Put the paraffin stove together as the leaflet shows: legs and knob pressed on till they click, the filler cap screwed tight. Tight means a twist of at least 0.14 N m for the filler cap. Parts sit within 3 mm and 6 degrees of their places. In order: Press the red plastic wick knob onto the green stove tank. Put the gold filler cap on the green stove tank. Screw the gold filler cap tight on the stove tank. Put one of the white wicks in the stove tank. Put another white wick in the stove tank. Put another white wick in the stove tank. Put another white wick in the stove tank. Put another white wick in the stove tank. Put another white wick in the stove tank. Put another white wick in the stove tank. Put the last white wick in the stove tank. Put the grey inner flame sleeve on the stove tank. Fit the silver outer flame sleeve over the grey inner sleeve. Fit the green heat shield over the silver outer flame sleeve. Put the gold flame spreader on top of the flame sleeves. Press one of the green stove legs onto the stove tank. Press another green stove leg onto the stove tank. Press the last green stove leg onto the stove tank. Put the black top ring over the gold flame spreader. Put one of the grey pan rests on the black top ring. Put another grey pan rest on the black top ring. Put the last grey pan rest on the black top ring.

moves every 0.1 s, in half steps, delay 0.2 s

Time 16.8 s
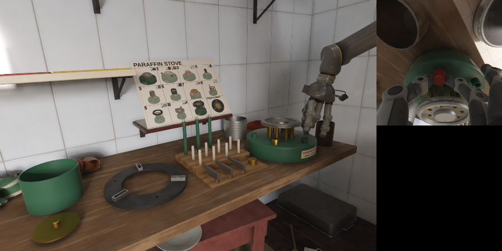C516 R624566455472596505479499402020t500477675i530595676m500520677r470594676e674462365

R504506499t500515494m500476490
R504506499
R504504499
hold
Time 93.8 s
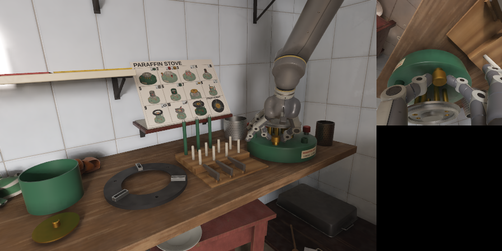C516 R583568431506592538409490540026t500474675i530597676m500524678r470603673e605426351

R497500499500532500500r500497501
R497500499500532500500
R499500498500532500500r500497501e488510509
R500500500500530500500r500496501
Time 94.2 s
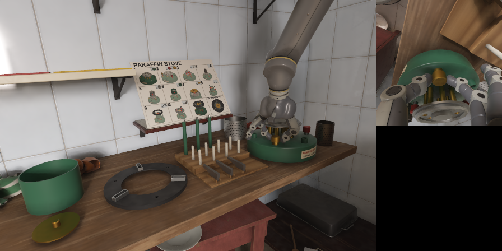C516 R583568431515592536421489561026t500474675i530595677m500524678r470599675e599427351

R500500500500518500500
R499500498500506500500
hold
hold
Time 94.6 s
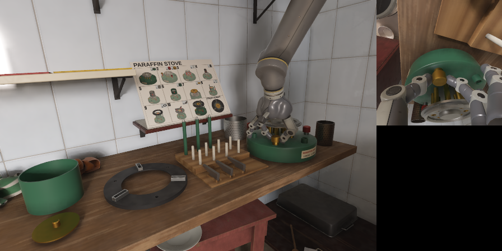C516 R583568431522592533433489574026t500475675i530595677m500524678r470594676e596429352

Rt500507498m500487496
Rt500501500m500499500
Rt500499500m500501500
Rt500497500m500502500
Rt500496500m500503500
Rt500494500i500507497m500504500r500507497
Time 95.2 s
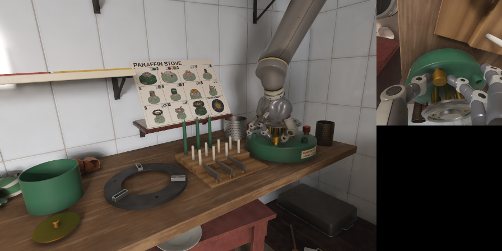C516 R583568431521592533433489574030t500473675i530595677m500526678r470594676e596429352

Ri500517491m500504499r500515492
Ri500519489m500503500r500521488
Ri500516490r500519488
Ri500513491r500516489
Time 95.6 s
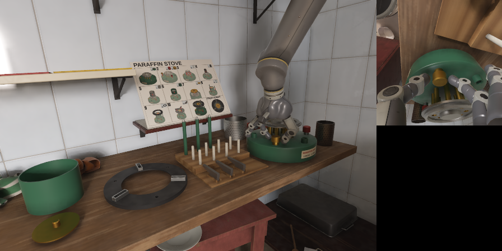C516 R582568431521592533433489574039t500468676i530608670m500530678r470607669e596429352

R502500499500494500500i500511491
R502500499500480500500i500506495r500506495
R502500499500468500500i500505496
R503500501500464500500i500504496
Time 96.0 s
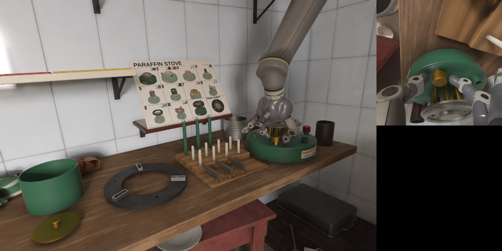C516 R583569431519592534428489569041t500467676i530621661m500531678r470623658e597428352

R504500500500464500500
R502498499500464500500i500503497
R502498499500464500500i500503497
R503500501500464500500
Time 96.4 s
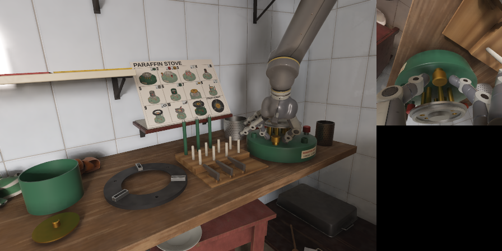C516 R583568431509592538412490546041t500467676i530621660m500531678r470624657e602426351

R503500501498464501500
R504498500499464503500
R504500500501464502500i500503497
R502500499500464500500
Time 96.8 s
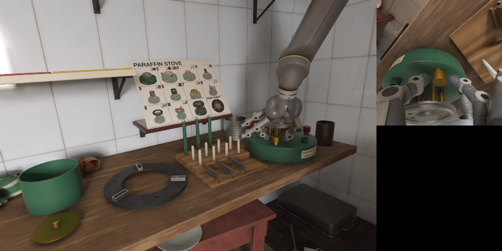C516 R583568431500592539403490523041t500467676i530621661m500531678r470624657e607425351

R502500499500464500500
R504500500498464501500i500503497
R503500501499472503500
R501500502501486502500i500503497
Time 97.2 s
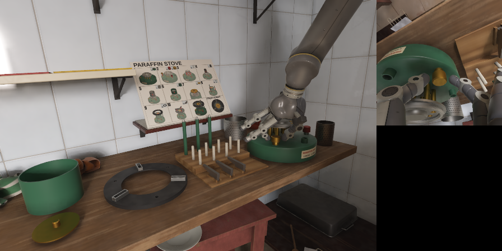C516 R583568431489592537401491495041t500467676i530620662m500531678r470624657e618425353

Ri500503497
Ri500503497
Ri500503497
R503500501t500507500i500508493m500492500
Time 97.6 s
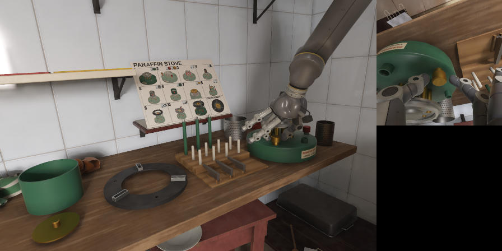C516 R583568431485592536402490486041t500467676i530617663m500531678r470624657e626427354

Rt500501500i500508493m500497499
Rt500505499i500506495m500490497r500497503
Rt500504500i500505495m500495500r500501500
Rm500501501
